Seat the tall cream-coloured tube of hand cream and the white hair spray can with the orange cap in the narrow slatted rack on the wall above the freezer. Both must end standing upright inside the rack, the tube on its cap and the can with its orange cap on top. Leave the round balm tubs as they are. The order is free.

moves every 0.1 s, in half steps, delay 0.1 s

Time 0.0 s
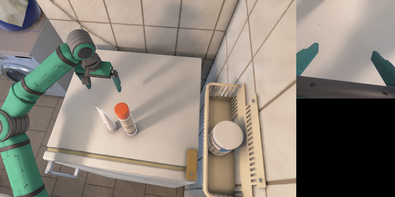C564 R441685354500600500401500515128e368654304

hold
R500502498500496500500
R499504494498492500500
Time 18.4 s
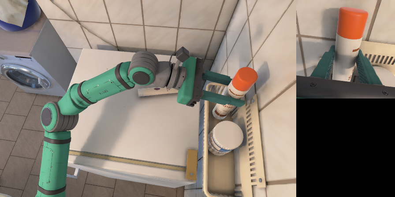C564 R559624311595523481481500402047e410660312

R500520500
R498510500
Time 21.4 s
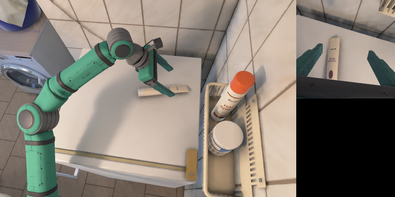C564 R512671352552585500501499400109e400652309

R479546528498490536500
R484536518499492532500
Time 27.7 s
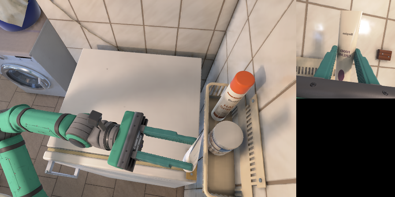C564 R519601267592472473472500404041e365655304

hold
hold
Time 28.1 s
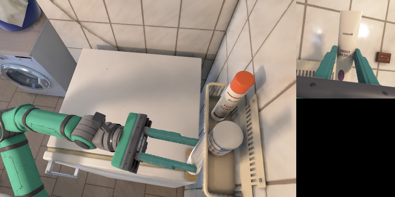C564 R520600266592471472471500404041e365655304

R530502499502508504500
R553504497503512508500
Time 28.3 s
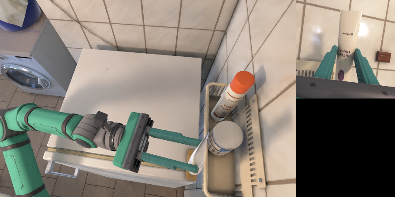C564 R523601266591473469468500405041e370657307

R567506495505514513500
R581508494505512513500
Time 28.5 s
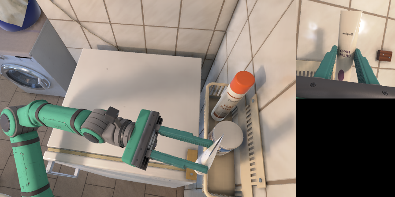C564 R530601265591478464463500407041e381660311

R581510492503508510500
R567524493
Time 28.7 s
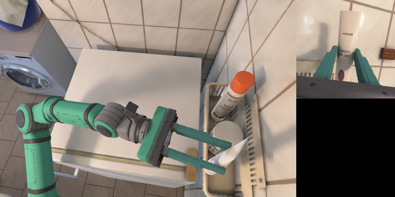C564 R539603264590482460460500409041e391661313

R547540495
R524558498
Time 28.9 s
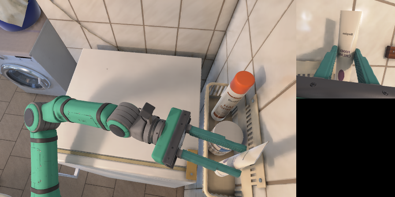C564 R544605264590482460460500409041e394661313

R512570499
R502572500
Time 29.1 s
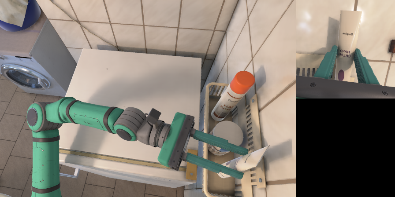C564 R546612263590482461460500408041e395662314

R500570498
R498556500
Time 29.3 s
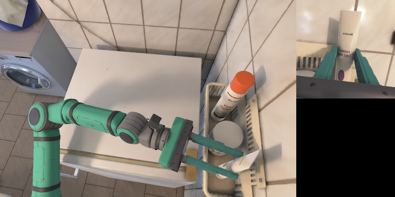C564 R546622263590482461460500408041e394668316

R500540500
R500530500
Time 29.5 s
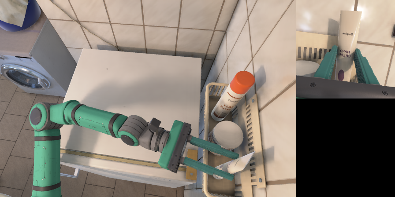C564 R546627263590482461460500408041e393670316

R500520500
R500510500
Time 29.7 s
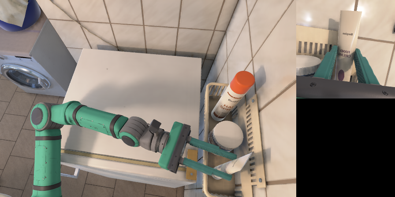C564 R546629263590482461460500408041e393672317

hold
hold
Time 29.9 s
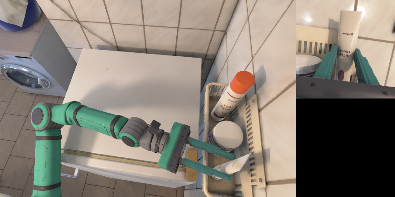C564 R546629263590481461460500408041e393672317

R502508500500502502520
hold
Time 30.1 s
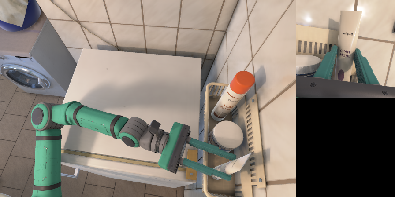C564 R546629263590481460459500409041e393673317

R502508502502500502500
hold
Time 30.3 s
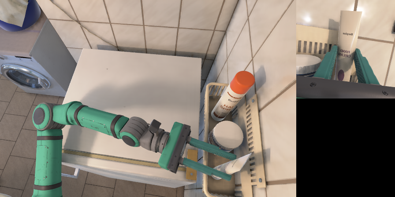C564 R546629263590481460459500409048e393673317

hold
hold
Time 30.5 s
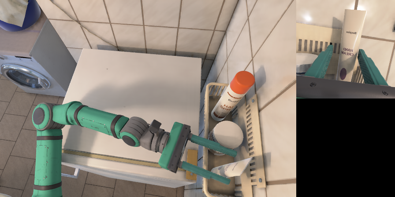C564 R546630263590482460459500409061e393673317

R494496501500500502500
R483492506502498504500
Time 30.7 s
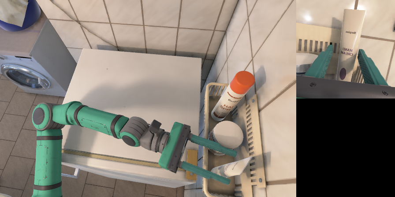C564 R546630263590482460459500409061e393673317

R469484513503496508500
R454472521505494511500e442456478
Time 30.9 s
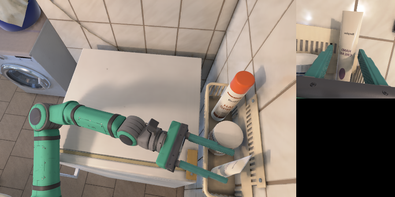C564 R542628265591485461461500408061e389670316

R441462528507492515504e431446469
R434456531506490519500e424440460
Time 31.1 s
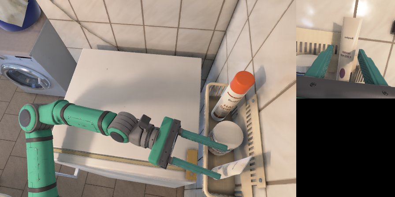C564 R536624268593491464464500407065e381664313

R435456529506490519512e428440454
R441456528504490517500
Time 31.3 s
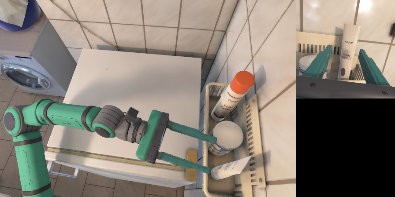C564 R529619271594498467467500405077e373657308

R453462523505490515504
R468474517503494510500
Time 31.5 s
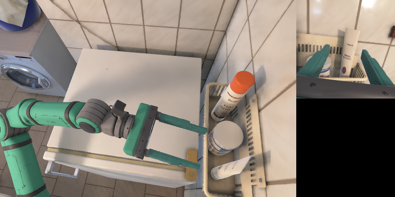C564 R523615274596504471471500404081e367652303

R483486508502496504500
hold
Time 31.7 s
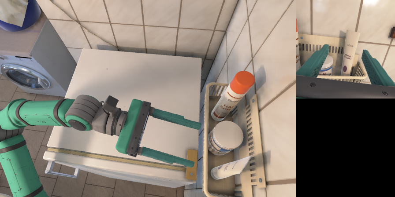C564 R522614275596506472472500404081e366651302

R500498500
hold
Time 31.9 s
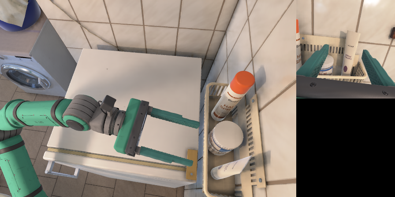C564 R521613275596506473473500404081e365650301

hold
hold
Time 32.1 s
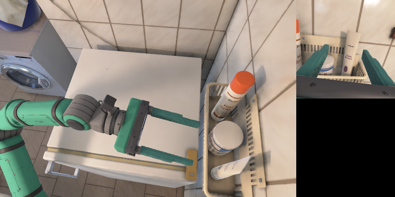C564 R521613275596506473473500404081e365650301

hold
hold
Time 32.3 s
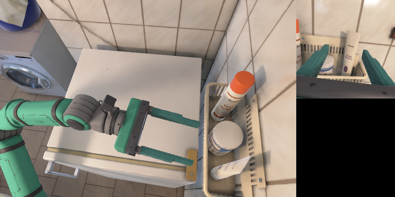C564 R521613275596506473473500404081e365650302

hold
hold
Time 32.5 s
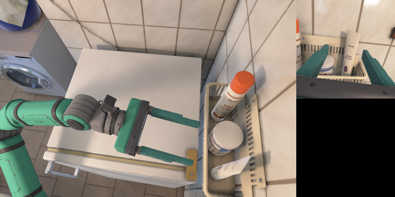C564 R521613275596506473473500404081e365650302

hold
hold
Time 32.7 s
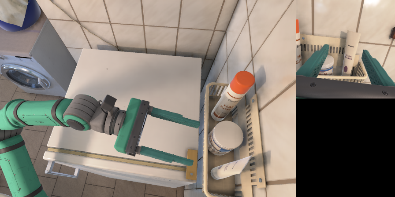C564 R521613275596506473473500404081e365650302

done
